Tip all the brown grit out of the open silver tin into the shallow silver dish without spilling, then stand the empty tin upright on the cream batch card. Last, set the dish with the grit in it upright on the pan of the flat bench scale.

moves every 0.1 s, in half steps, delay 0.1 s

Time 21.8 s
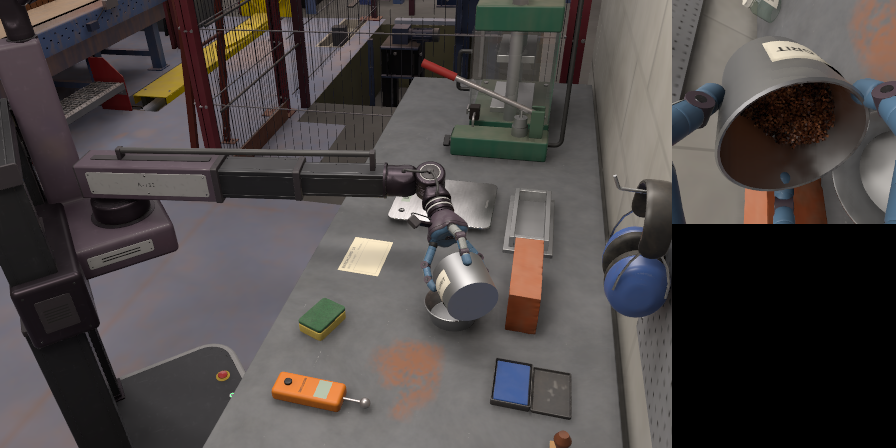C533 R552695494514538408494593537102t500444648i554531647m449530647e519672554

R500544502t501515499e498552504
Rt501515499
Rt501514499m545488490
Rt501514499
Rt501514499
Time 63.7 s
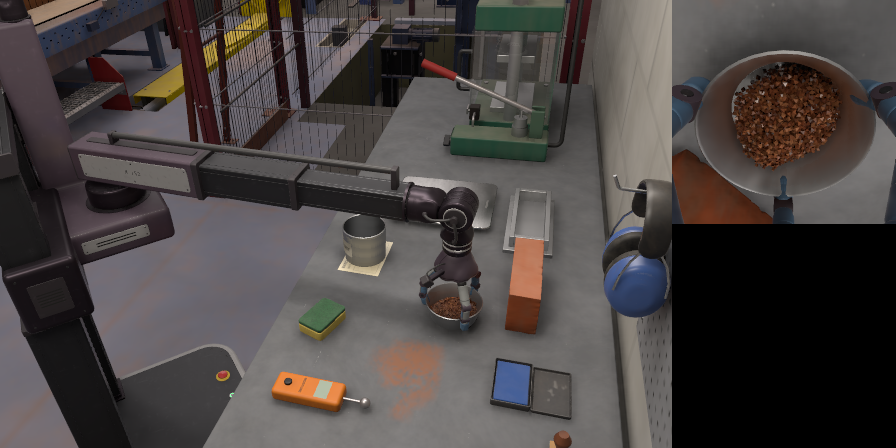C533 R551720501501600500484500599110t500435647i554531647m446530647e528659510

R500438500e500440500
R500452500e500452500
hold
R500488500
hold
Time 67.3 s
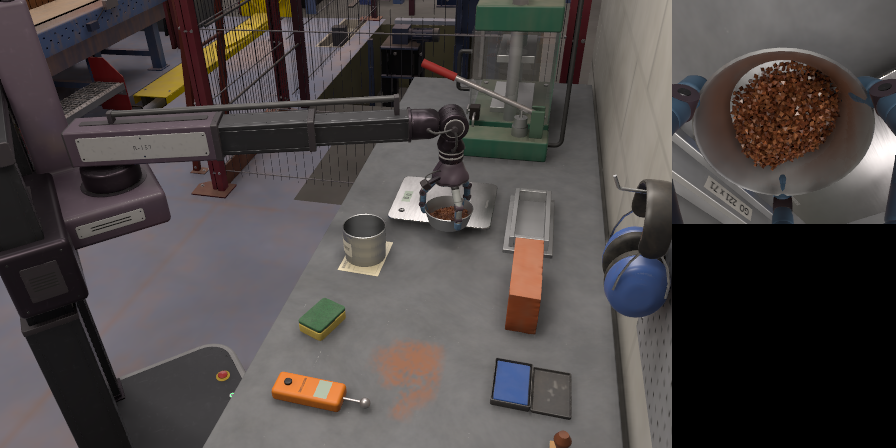C533 R560710580501600500484500599110t500432647i555529647m447529647e535648578

R508500594t501515501
R510500590
R510500584
R509500578
R507500572
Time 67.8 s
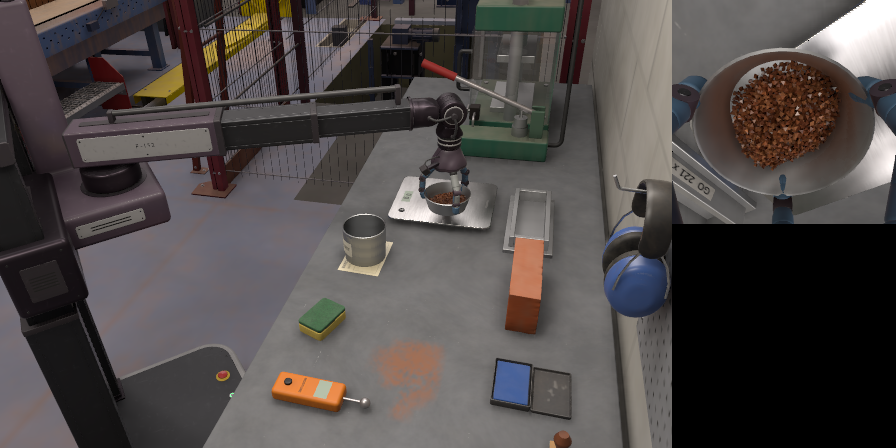C533 R562710598501600500484500599110t500433647i555529647m447529647e537648595

R507500568
R506500562t501514502i480484499m515490500
R506500556
R503500546t501514502
R503500542t501516502m514490500
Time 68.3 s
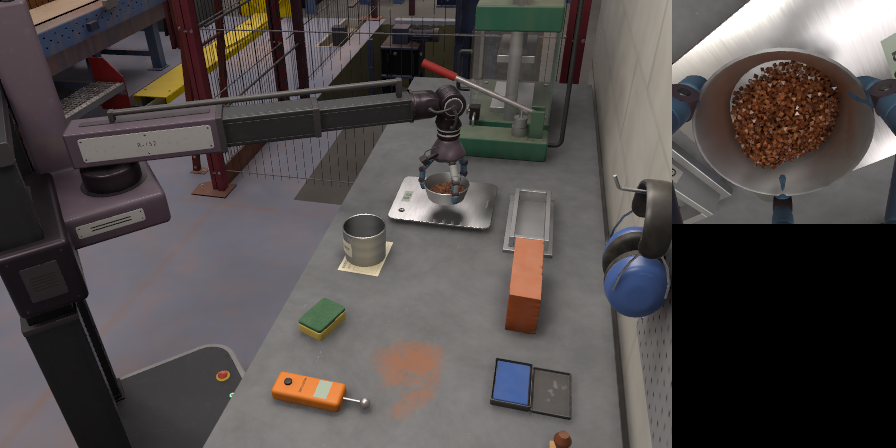C533 R564710610501600500484500599110t500432647i555528647m447529647e539648606

R502500534t501516501
R502500526t501515501
R501500518t501515501
R501500512t501515502
Rt501515502
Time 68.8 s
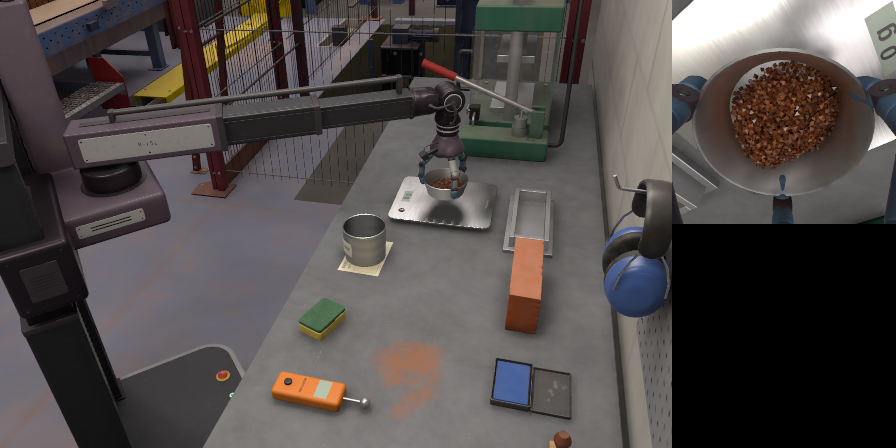C533 R564710616501600500484500599110t500433647i555529647m447529647e539648612

Rt501515502
R500500502t501515502
Rt501515502
Rt501515501m513490500
Rt501515501
Rt501515501
Rt501515502
Rt501515502
Rt501515502
Rt501515502
Rt502515502
Rt502515502m513490500
Rt502515502
Rt502515502
Rt502515502i481484499
Rt502516502m512491500
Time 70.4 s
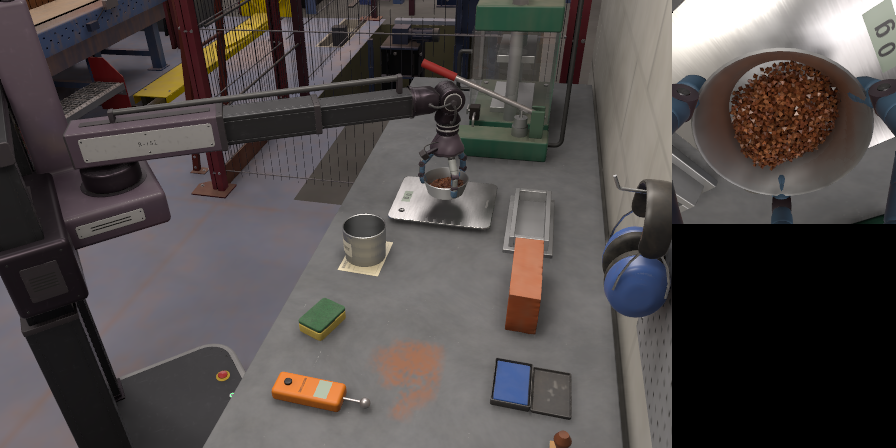C533 R564710617501600500484500599110t500432647i554528647m446528647e539648613

R500502500t502516501
Rt502516501
R500504500t502515502
R500504500t502515502i481483499
R500506500t502515502
R500508500t502516502
R500508500t502516502
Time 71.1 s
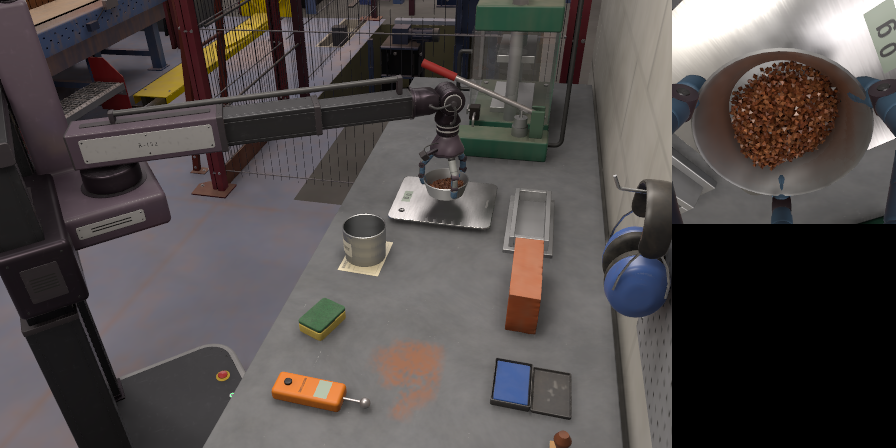C533 R564711617501600500484500599110t500432647i554528647m446528647e539649613

R500510500t502516502
R500510500t502516502
R500512500t502516502
R500512500t502516501
R500514500t502516501e500514500
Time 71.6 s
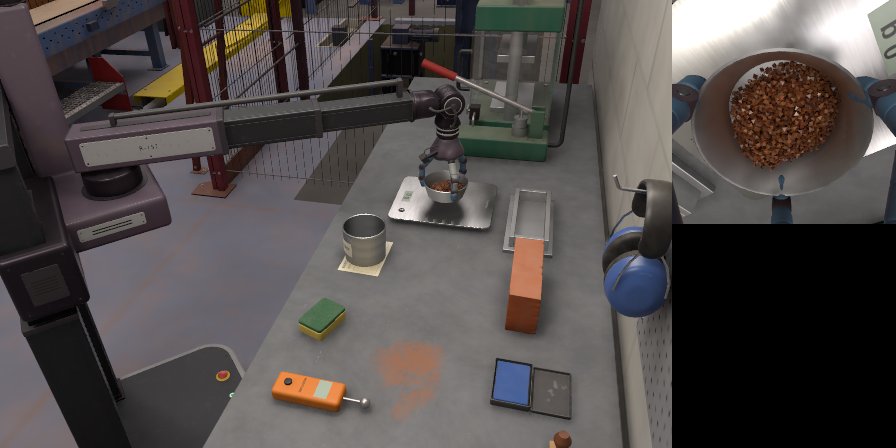C533 R565713617501600500484500599110t500432647i554528647m446528647e540651613

R500514500t502516502e500516500
R500514500t502515502e500516500
R500514500t502515502e500516500
R500514500t502516502e500514500
R498512500t502516502e500514500
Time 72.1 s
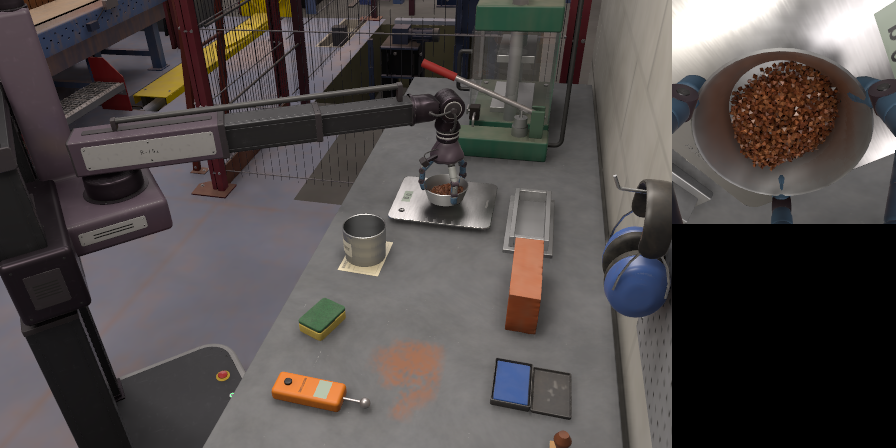C533 R565715617501600500484500599110t500432647i554528647m446528647e540654613

R498512500t502516502m511492501e500514500
R500512500t502516502e500514500
R500512500t502516501m511491500e500514500
R500512500t502515501e500512500
R500510500t502515502e500512500
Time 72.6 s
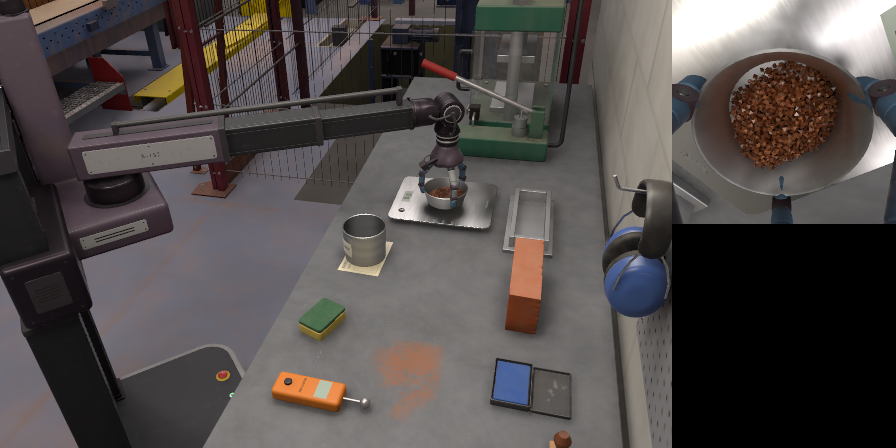C533 R564718617501600500484500599110t500432647i554528647m446528647e539656613

R500498500t502515502e500498500
Rt502516502m513492501
Rt502515502
Rt502514501i480485498m513492500
Rt502514501
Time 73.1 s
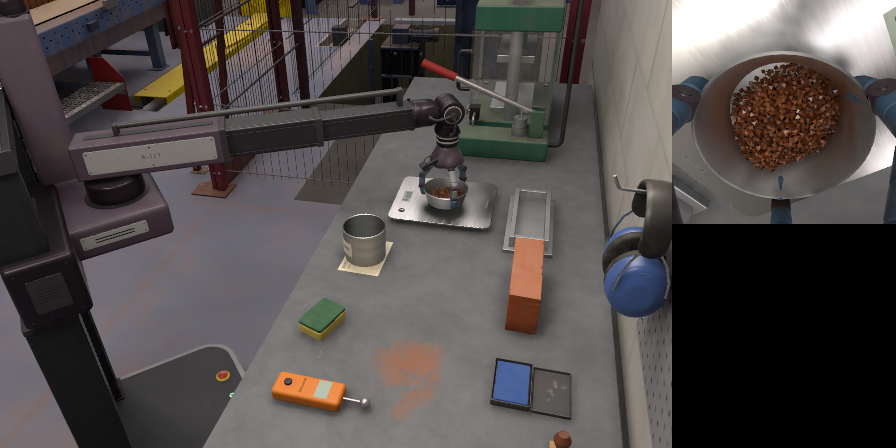C533 R565718617500600500484500599109t500434647i554527647m445528647e540657613

Rt501510501i486489499m509494500
Rt500503500i496497500m503498500
Rt500499500i501500500m499500500
Rt500499500i501500500m499501500
Rt500498500i502500500m498501500
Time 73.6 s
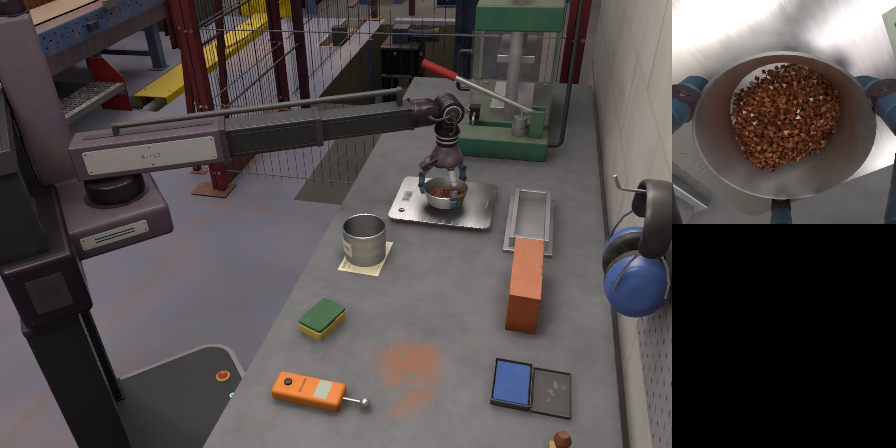C533 R564718617501600500484500599111t500433646i555528647m445528647e539657613

Rt500498500i502500500
Rt500495500i506504500m495504500
Rt500490500i511509500m490508500
Rt500489500i513511500m487510500
Rt500493500m490508499
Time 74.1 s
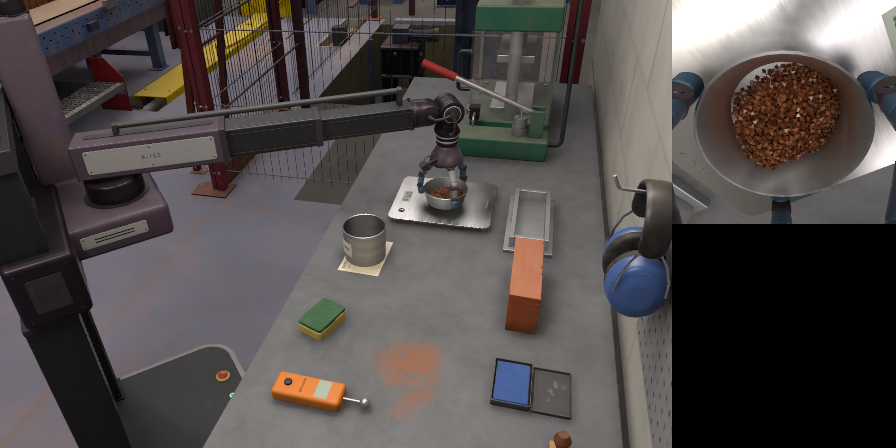C533 R564718617501600500484500599126t500426647i562532647m439533647e539657613

Rt500497500i504504500
Rt500499500m499502500
hold
hold
hold
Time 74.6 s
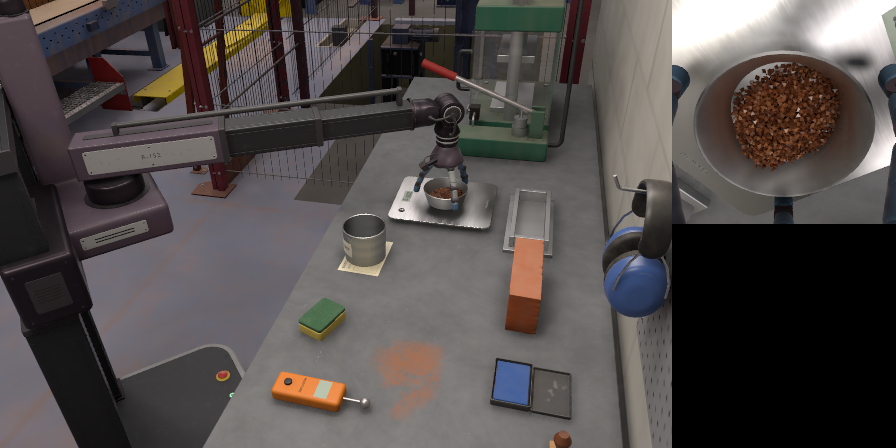C533 R564718617501600500484500599142t500418646i571541647m429541647e539657613

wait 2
R500492500e500492500
R500480500e500480500
R500462500e500464500
R500446500e500450500
R500430500e500442500
R500424500e500440500
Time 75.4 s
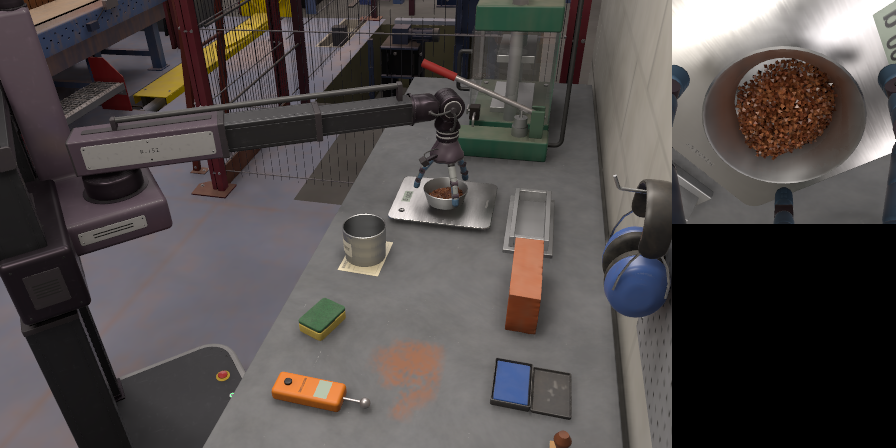C533 R564714617501600500484500599142t500418646i571541647m429541647e539652613

R500426500e500438500
R500426500e500438500
R500424500e500438500
R500424500e500438500
R500426500e500438500
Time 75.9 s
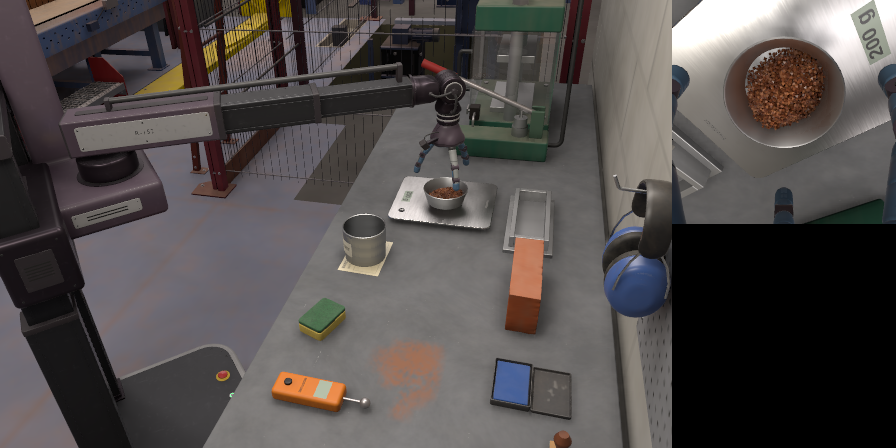C533 R564701617501600500484500599142t500418646i571541647m429541647e539640613

R500426500e500438500
R500426500e500438500
R500430500e500438500
R500440500e500440500
R500456500e500456500
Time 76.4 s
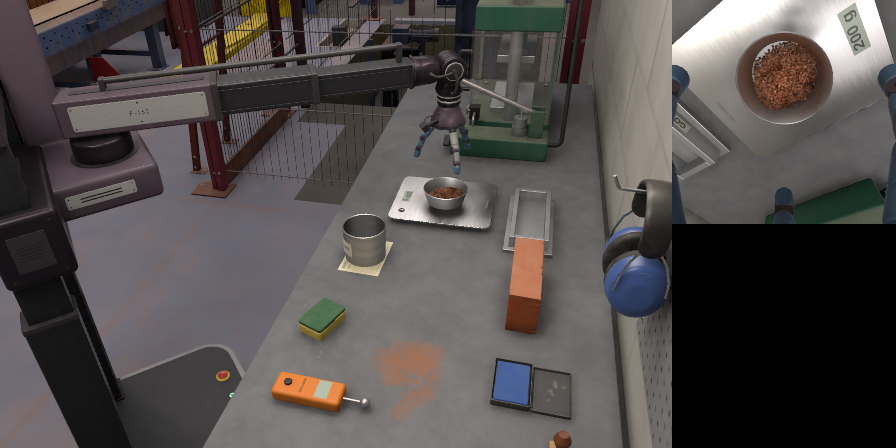C533 R564689617501600500484500599142t500418646i571541647m429541647e539627613

hold
hold
hold
hold
hold
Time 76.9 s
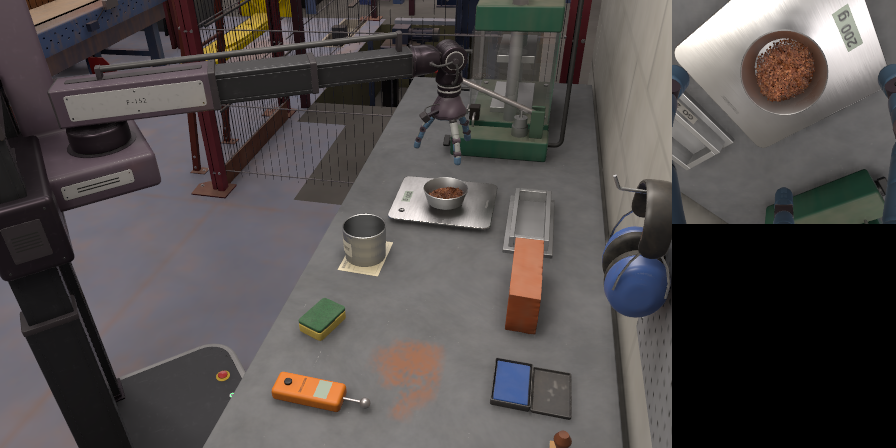C533 R564683617501600500484500599142t500418646i571541647m429541647e539622613

hold
hold
hold
hold
hold
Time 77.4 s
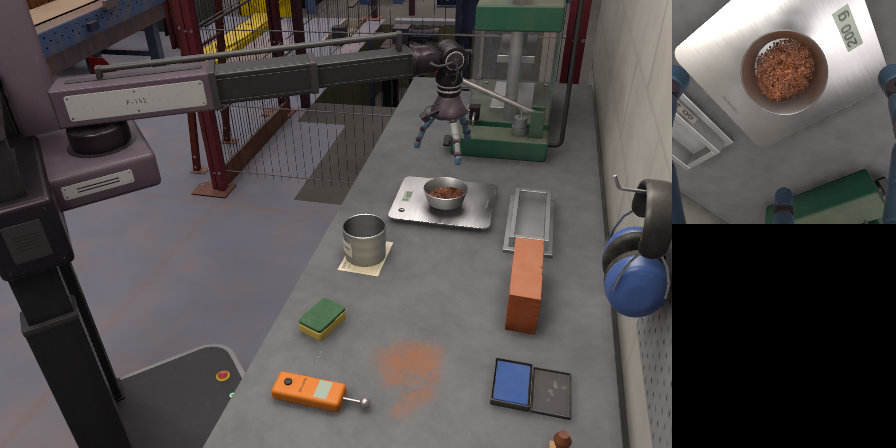C533 R564683617501600500484500599142t500418646i571541647m429541647e539622613

hold
hold
hold
hold
hold
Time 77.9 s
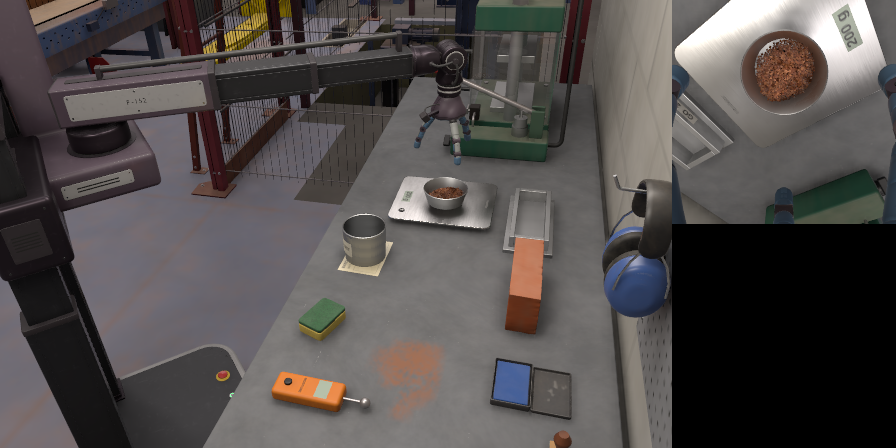C533 R564683617501600500484500599142t500418646i571541647m429541647e539622613

done
